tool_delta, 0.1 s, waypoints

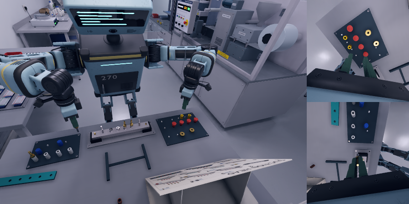R -310 486 426, -1 100 0, -54 0 84, 7. L 203 505 604, 0 100 0, -46 0 -89, 32. Base. Camera 657, 4 63 77, 100 -6 0

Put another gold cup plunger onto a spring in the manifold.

R405490496500499500493 L500500500 B500500500
